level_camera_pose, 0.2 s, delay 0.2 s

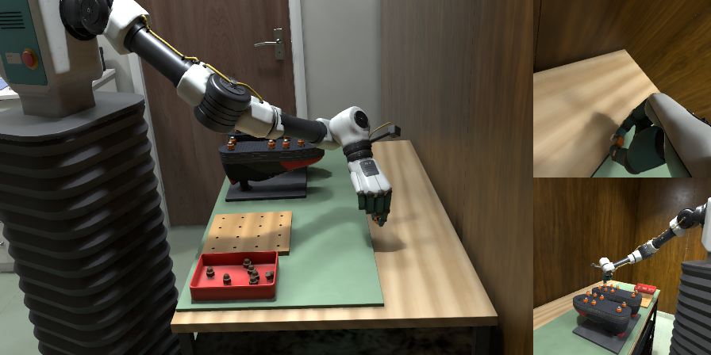R 202 581 1105, 0 100 0, 27 0 -96, 5, tips 15 32 124, 16 59 126, 7 44 65, -10 41 57, -21 40 52. Base. Camera 1439, -3 38 92, 100 9 0
R551645526500600500527500404005t500500500i500500500m500500500r500500500l500500500 B500500500

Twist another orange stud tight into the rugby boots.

R550644526500600500527500404000t501514496i503485495m500501499r499501499l500501498
